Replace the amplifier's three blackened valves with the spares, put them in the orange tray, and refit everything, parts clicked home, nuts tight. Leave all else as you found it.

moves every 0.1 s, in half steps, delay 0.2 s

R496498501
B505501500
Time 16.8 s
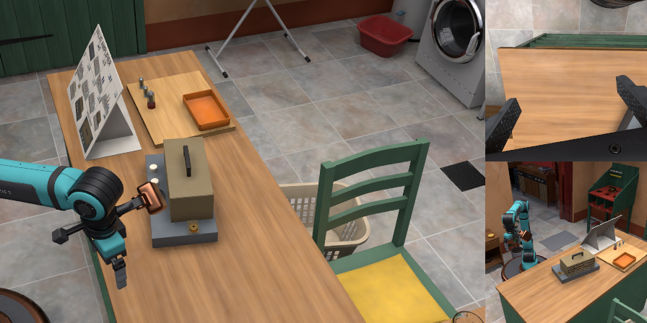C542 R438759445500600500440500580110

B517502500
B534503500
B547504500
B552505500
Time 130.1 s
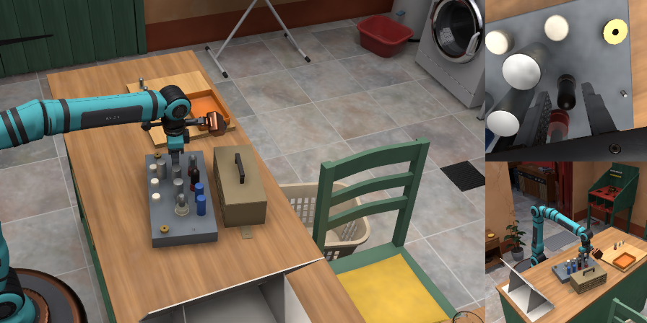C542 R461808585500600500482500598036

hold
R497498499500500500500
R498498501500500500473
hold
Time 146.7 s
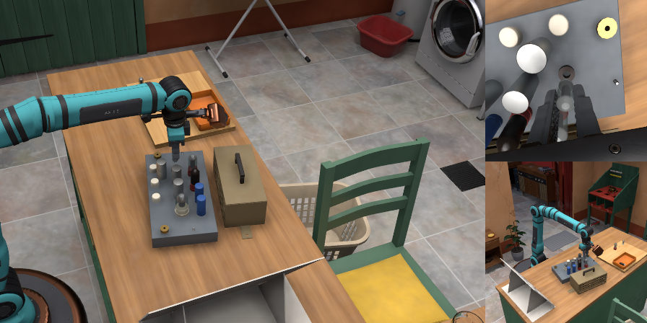C542 R462800585500600500482500598017

R494528502
R496518499
hold
hold
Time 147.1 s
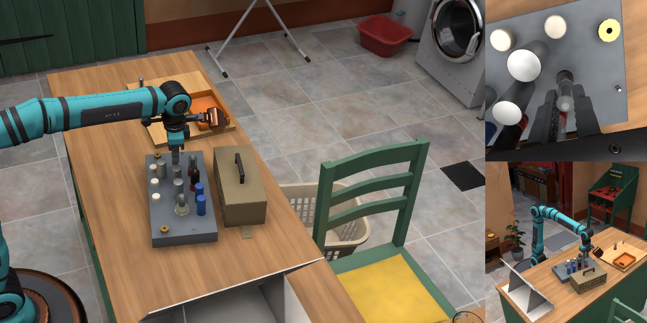C542 R461805585500600500482500598017

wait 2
R499500498
R499502498
R500510500
R500518500
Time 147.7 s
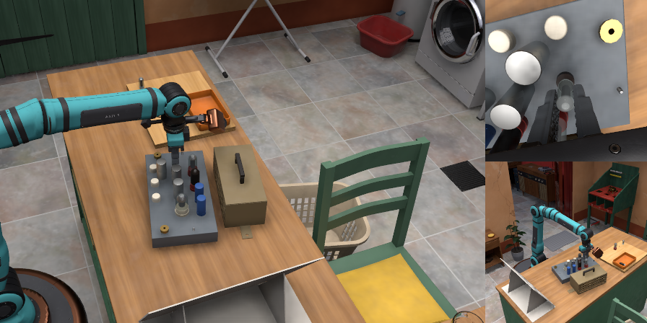C542 R461806585500600500482500598017

R498522501
R498524501
R498522501
hold
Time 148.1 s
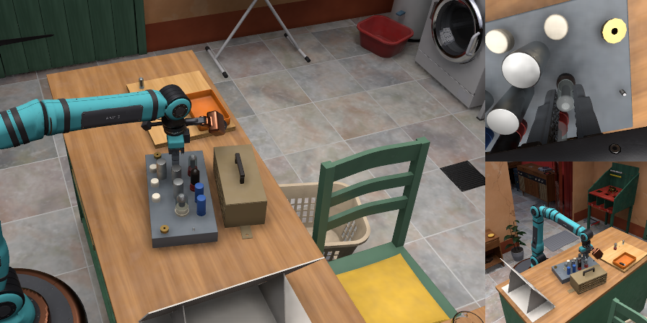C542 R461808585500600500482500598017

hold
R498504501
R498496501
R498494501
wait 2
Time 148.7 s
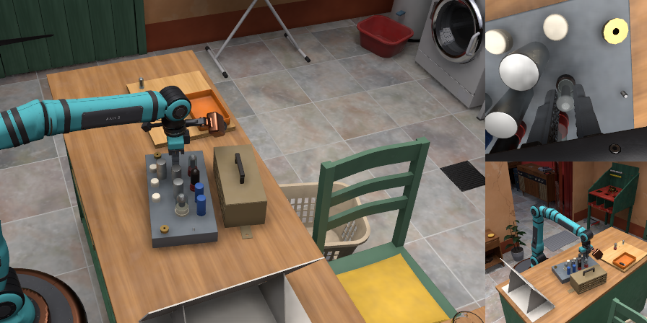C542 R461808585499600500482500598017

R497494499502500499519
hold
hold
hold
hold
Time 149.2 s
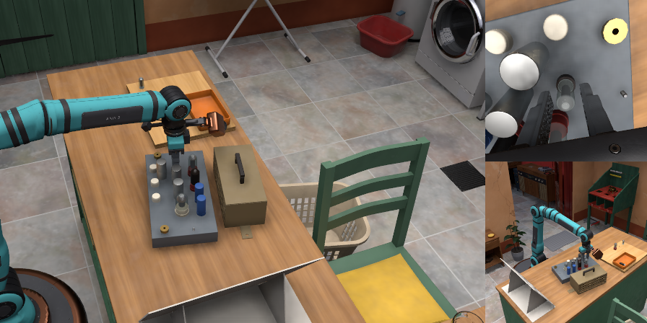C542 R461808585500600500482500598036

hold
R497472499
R492446494500500500505
R471426476
R445426458499502498503
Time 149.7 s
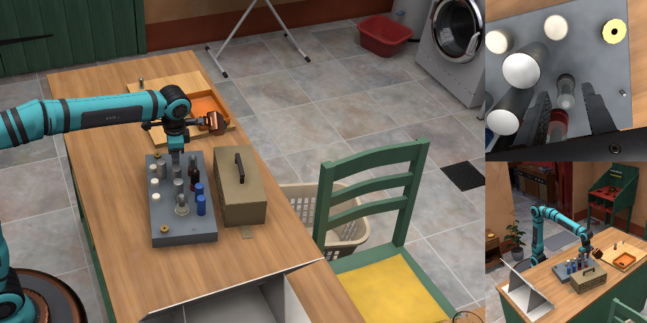C542 R461803584500600500482500598041

R439454451
R447488457
R469508473
hold
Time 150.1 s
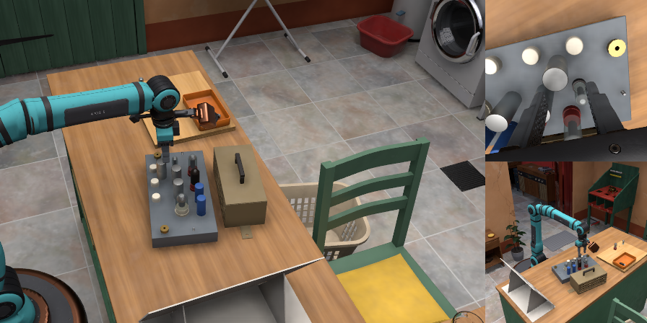C542 R452796578501600500483500598044

R494502496
hold
hold
hold
R498516501
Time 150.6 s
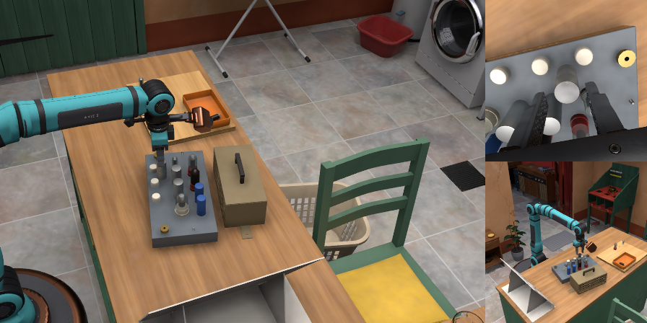C542 R451798576500600500483500598044

R501534502
R501548502
R503548501
R501534502
hold
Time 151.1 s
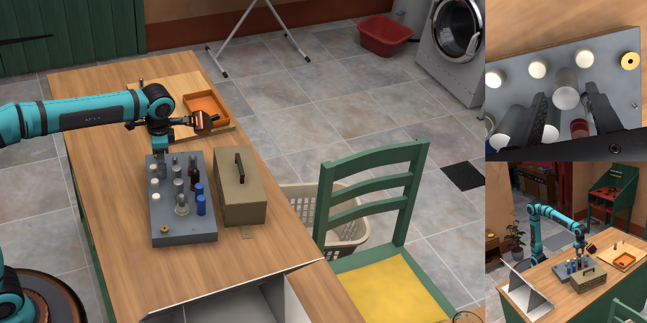C542 R451803576500600500483500598044

hold
hold
hold
R499498498
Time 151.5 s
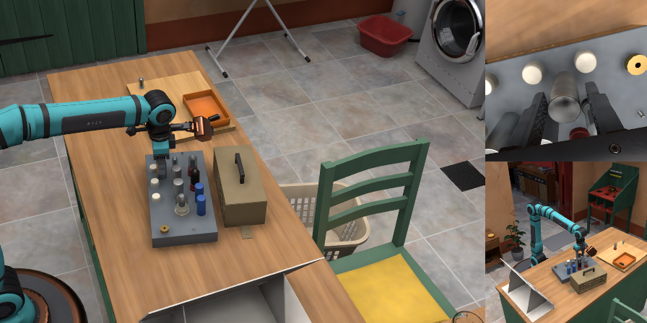C542 R451807577500600500483500598044

R499498496500500500477
hold
hold
hold
R497494499
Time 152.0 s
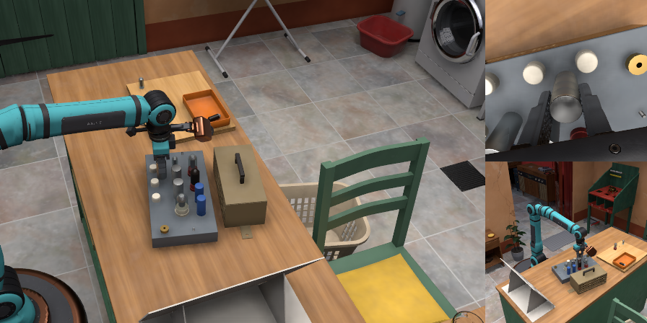C542 R451807576500600500483500598030

R500478500
R501456502
R506426506
R513406512
R533410527
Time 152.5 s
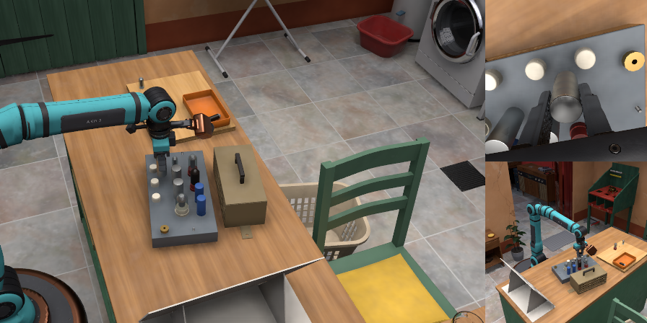C542 R452801577500600500483500598030

R547432539
R550470540
R538496531
R520506516
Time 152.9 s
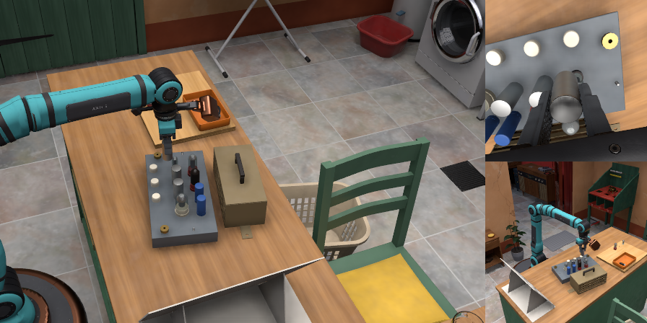C542 R459789582500600500483500598030

hold
R501500502
hold
hold
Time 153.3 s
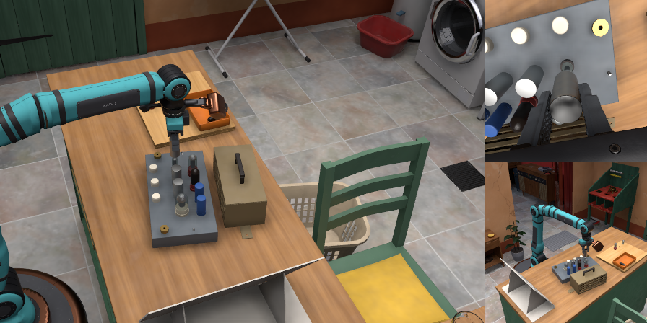C542 R461790584500600500483500598030

R499516503
R499534503
R497550503
R496554499
R494550500
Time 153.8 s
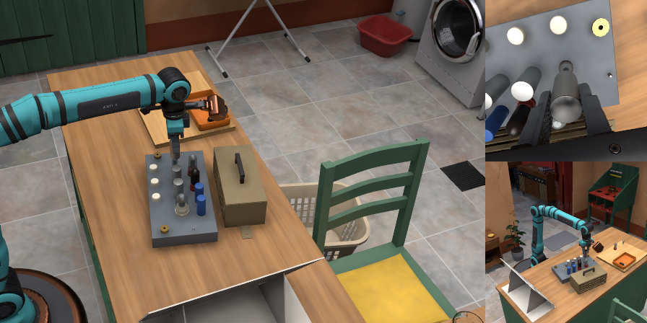C542 R462796585500600500483500598030

R494544500
R496528501
R498514501
hold
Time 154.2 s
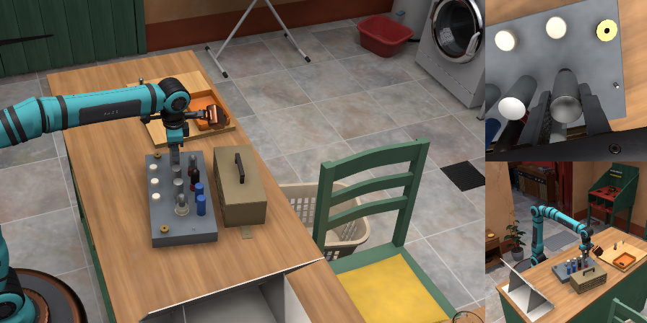C542 R461803585500600500483500598030

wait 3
R499500498
R499508498
R500518500
R499524498
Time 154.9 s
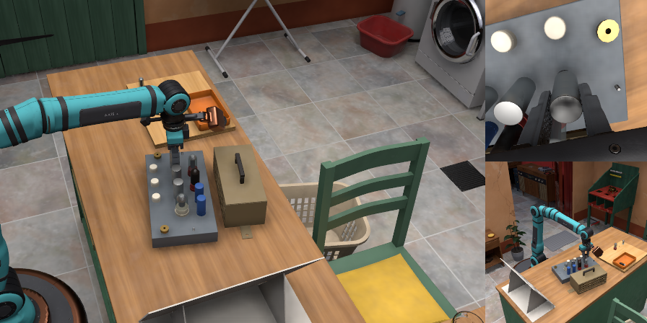C542 R461804585500600500483500598030

R499524498
R499516496
hold
hold
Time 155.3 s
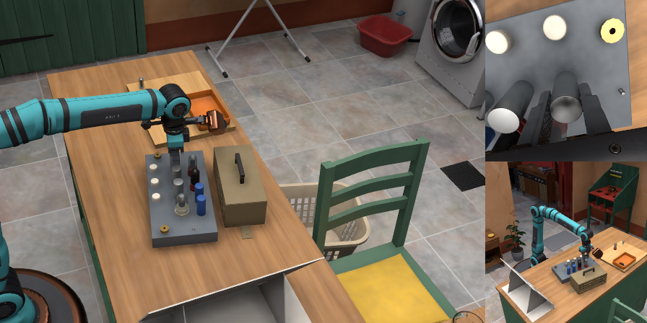C542 R461807585500600500483500598030

R498504501
R498498501
R498496501
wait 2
R500496500500500500515
R500496500500500500514
hold
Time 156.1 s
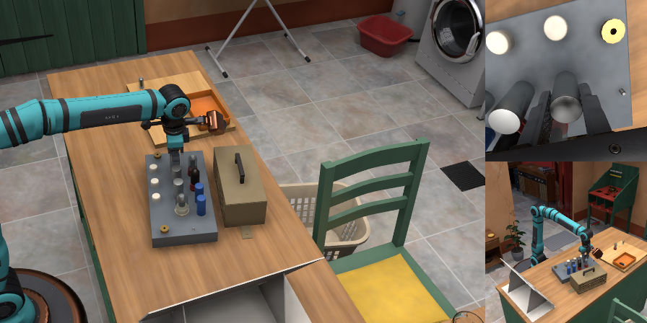C542 R461807585500600500483500598030

R498496501
hold
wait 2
R499480498
R501460496
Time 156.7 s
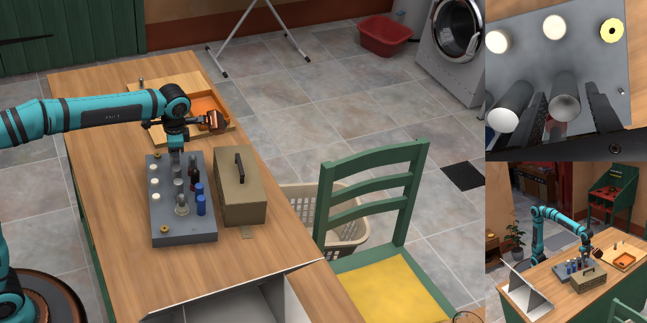C542 R461807585500600500483500598044

R501430485
R502416470
R507432442
R510466420
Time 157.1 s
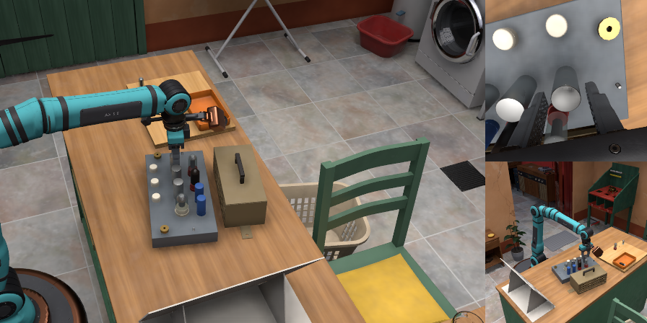C542 R462797583500600500483500598044

R508504425
R505522447
R500520475
R499510490
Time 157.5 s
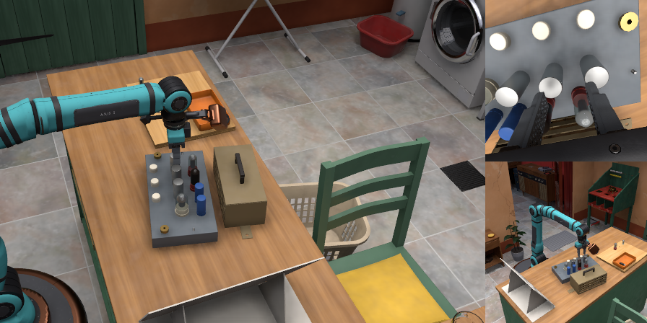C542 R463794572500600500483500598044

hold
hold
R500516500
R501536502
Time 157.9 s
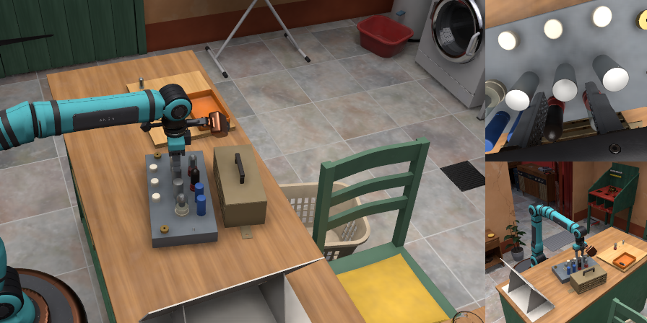C542 R463797570500600500483500598044

R500550500
R499548498
R499532498
R497516499
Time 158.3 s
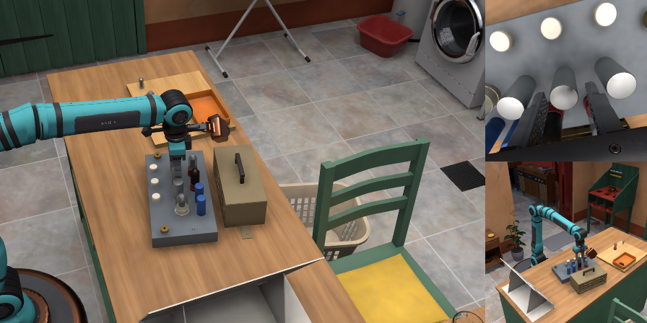C542 R464804570500600500483500598044

hold
hold
hold
R499498498
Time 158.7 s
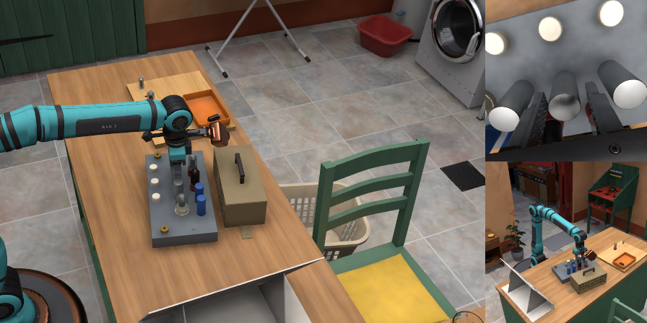C542 R464806570500600500483500598044

R499498498500498500477
hold
hold
hold
R497496499
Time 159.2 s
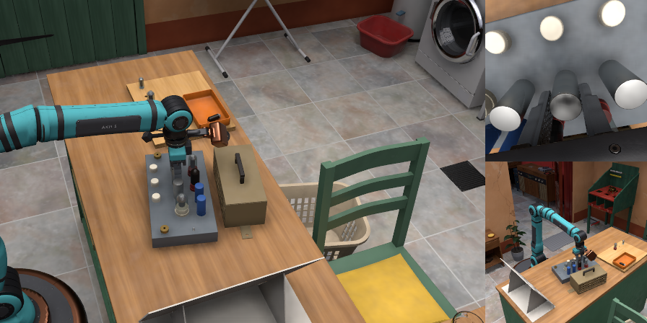C542 R464806570500600500482500598029

R496484499
R496468499
R496444499
R497432499
R499426498
R499432496
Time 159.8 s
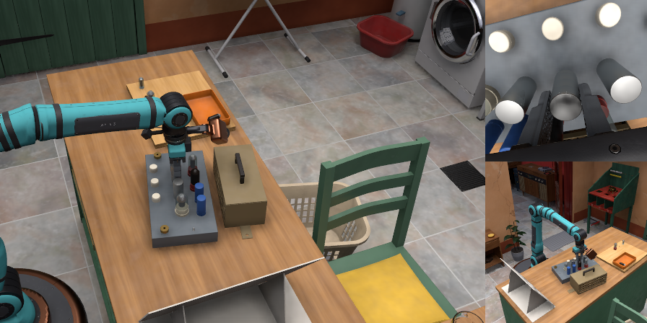C542 R464801570500600500482500598029

R499452496
hold
hold
hold
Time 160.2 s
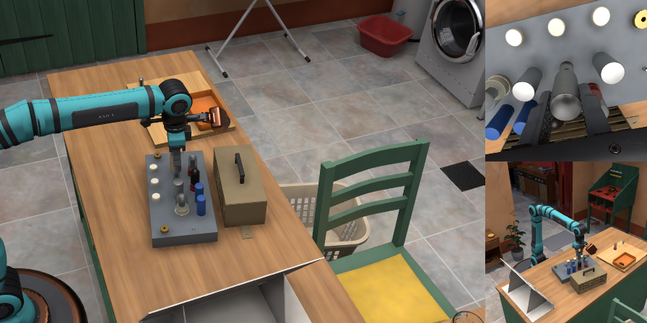C542 R464790569500600500482500598029

R499514503
R499532503
R499548504
R499552503
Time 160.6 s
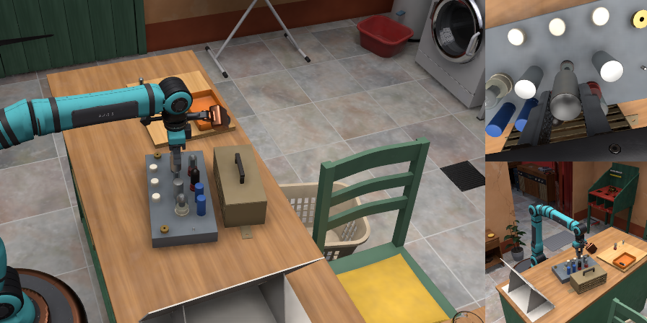C542 R464792570500600500482500598029

R500546500
R499538498
R499524498
hold
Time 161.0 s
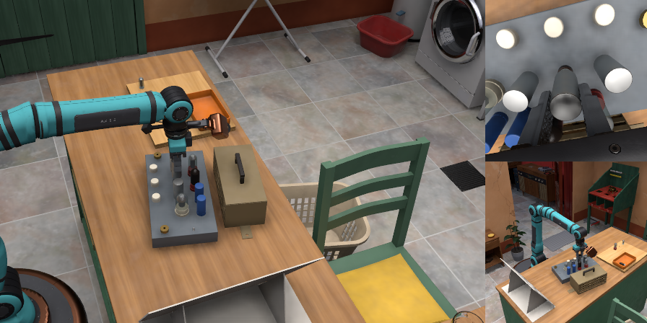C542 R464801570500600500482500598029

hold
hold
R496498501
R496500501
R496508501
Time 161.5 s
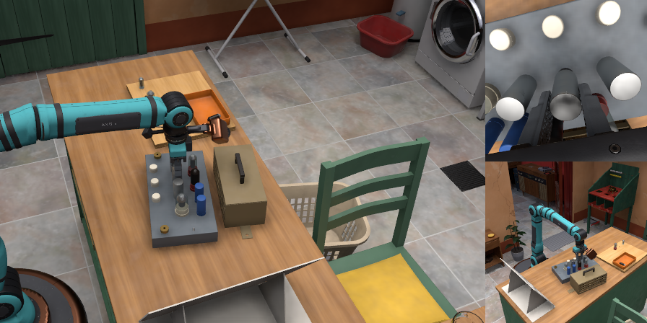C542 R464803570500600500482500598029

R497518499
R497524499
R499524498
R499516498
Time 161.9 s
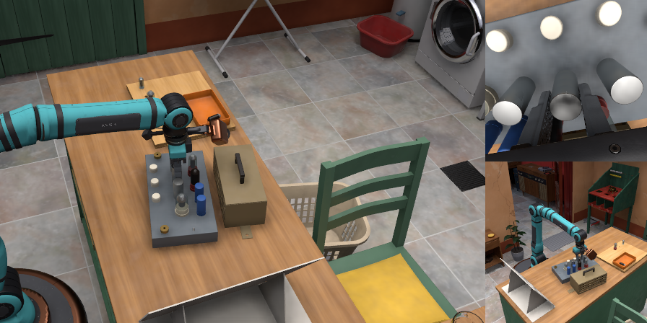C542 R464805570500600500482500598029

R500510500
hold
hold
R498502501
R497496499
R497494499
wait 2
R497494499500500500515
R497494499500500500514
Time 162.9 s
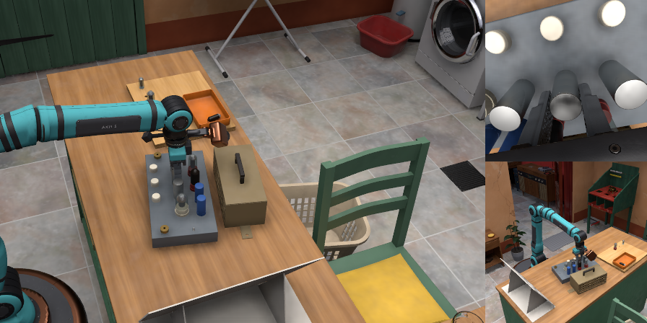C542 R464806570500600500482500598029

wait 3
R498498501
hold
hold
R497480499
R499458496
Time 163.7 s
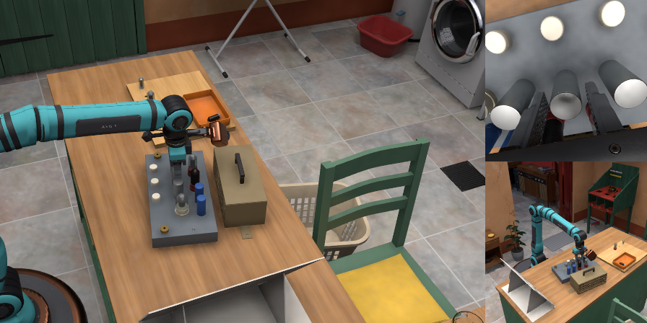C542 R464806570500600500482500598043

R499430484
R501418468
R504438439500502500500
R508474421
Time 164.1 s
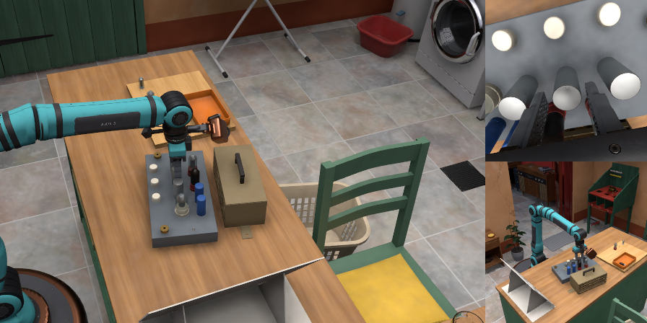C542 R464799569500600500482500598043

R510510425
R508526449
R504522475
hold
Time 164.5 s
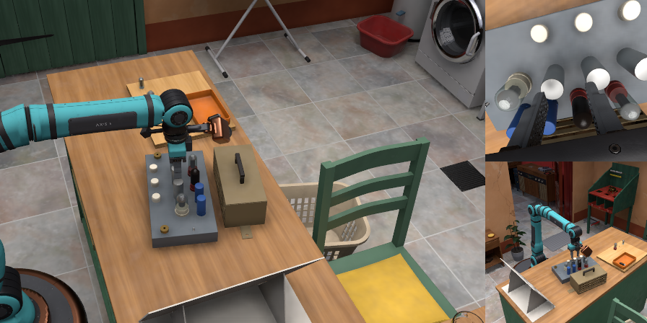C542 R465795557500600500483500598043

hold
hold
hold
R499516498
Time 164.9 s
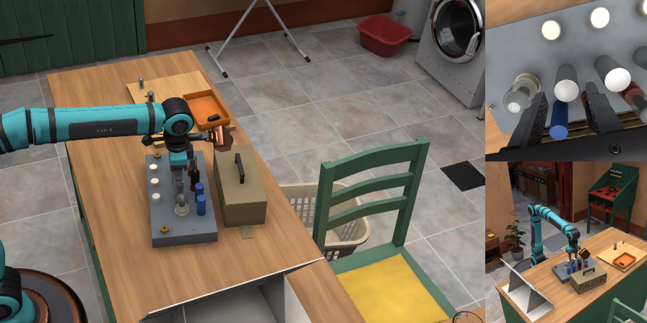C542 R466797555500600500483500598043

R499534498
R499548498
R500548500
R498532501
R498516501
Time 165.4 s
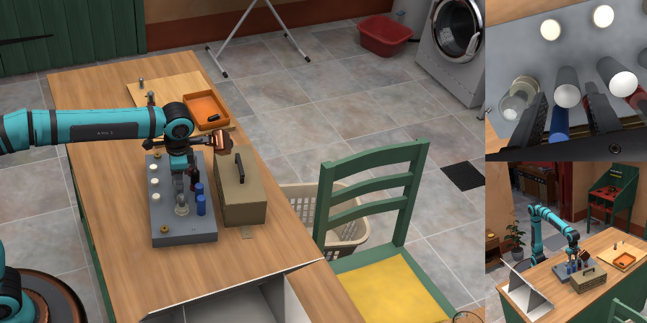C542 R466803555500600500483500598043

hold
hold
hold
hold
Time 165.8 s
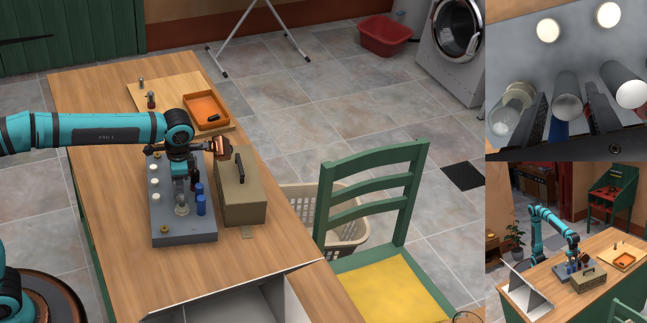C542 R466806555500600500483500598043

R498496501500500500477
hold
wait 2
R498496501
R499484503
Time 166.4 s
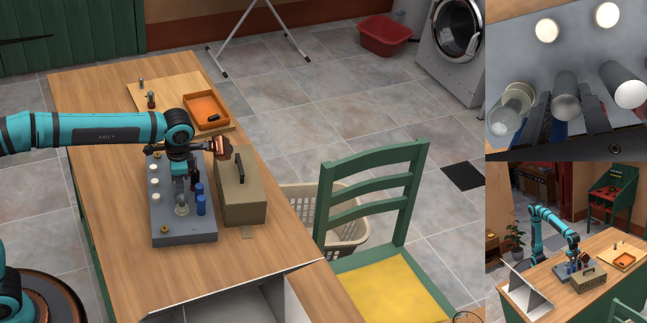C542 R466806555500600500483500598030

R499470503
R499448503
R497430503
R497424503
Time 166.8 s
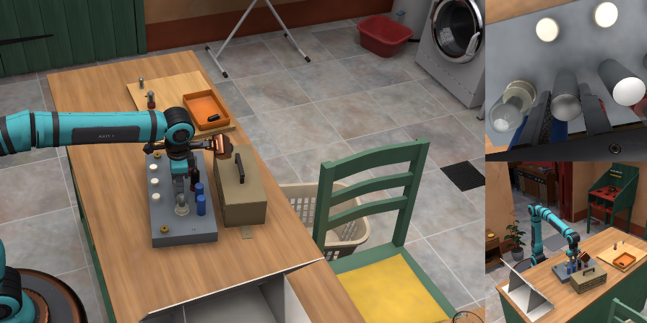C542 R466803555500600500483500598030

R494430502
R496452499
hold
hold
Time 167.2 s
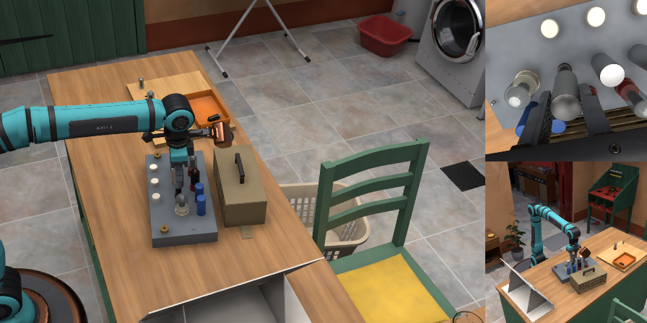C542 R466791556500600500483500598030

hold
hold
R482496479
R466500457
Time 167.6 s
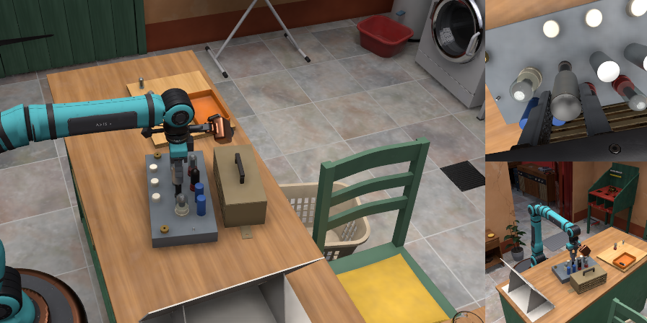C542 R466790556500600500483500598030

R449522433
R442548425
R457568443
R476572468
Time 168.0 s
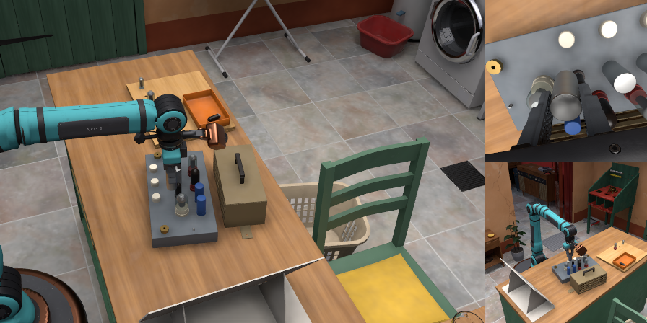C542 R458795545500600500483500598030

R492560488
R497546497
R495524498
hold
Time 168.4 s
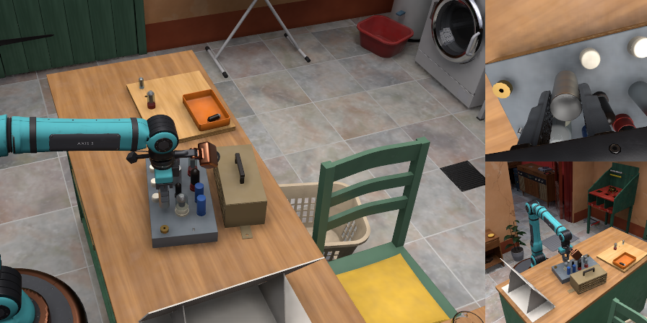C542 R457805543499600500483500598030

R497500499
hold
hold
hold
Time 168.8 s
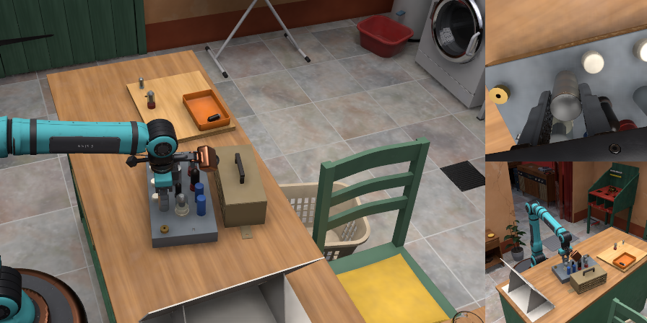C542 R457806542500600500483500598030

R498496501501500497514
hold
hold
R497498499500500500500
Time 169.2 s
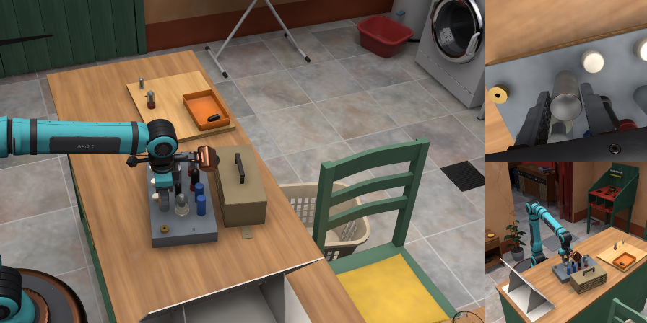C542 R457806542500600500483500598044

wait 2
R496480499
R496458501500500500503
R504430511
R517418526500500500489
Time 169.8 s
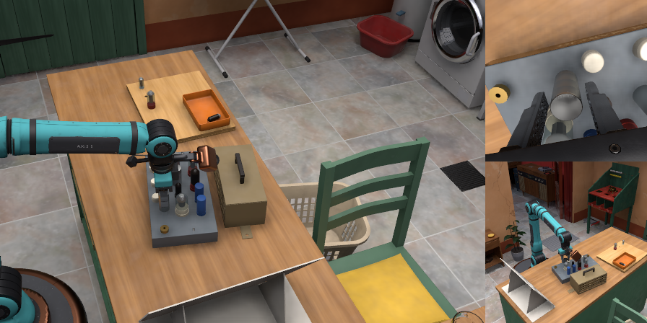C542 R457805542500600500483500598044

R537444551
R551480567
R547516562
R534532543
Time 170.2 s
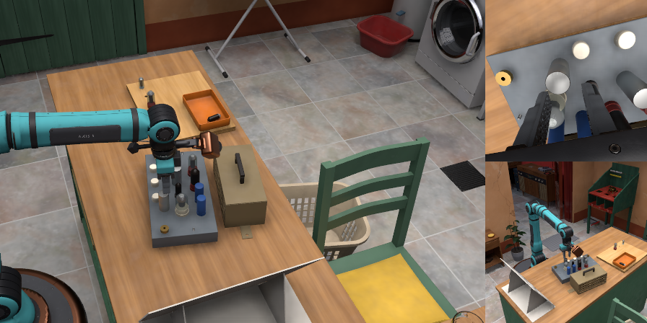C542 R460794548500600500483500598036

R515524520
R503512508
hold
hold
